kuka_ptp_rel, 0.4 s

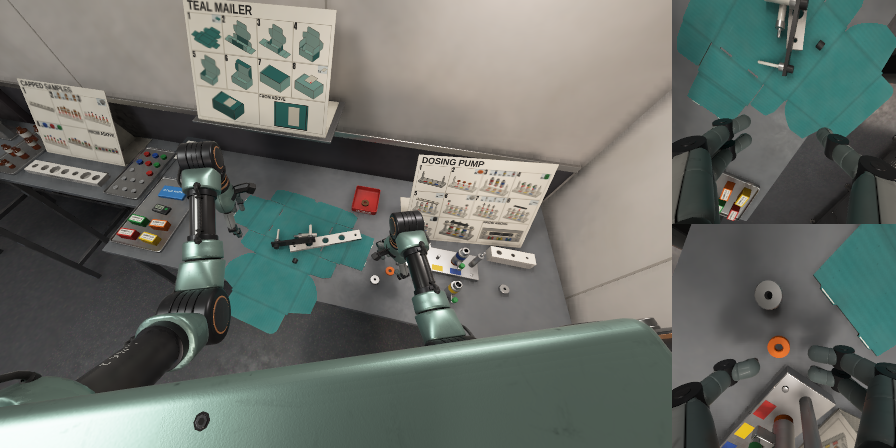R joints 4 -2 89 -2 -94 -20, 432 -230 39, -3 -1 -100, 94 34 -3, 46, tips 0 -32 129, 12 31 131, -12 31 131. L joints 29 -2 83 -2 -112 6, 559 223 202, 1 0 -100, -99 -11 -1, 72, tips 0 45 146, 12 -44 147, -12 -44 147. Torso joints 908. Base. Head -7 57. Camera 123 -9 807, 54 -7 -84, -13 -99 0

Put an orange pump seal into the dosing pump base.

R: PTP_REL {A1 -1.46, A2 0.08, A3 1.87, A4 -0.15, A5 -0.20, A6 -4.48}
R: GRIP(46.4)
L: PTP_REL {A1 -0.03, A2 -0.03, A3 0.07, A4 -0.04, A5 -0.03, A6 0.00}
L: GRIP(72.5)
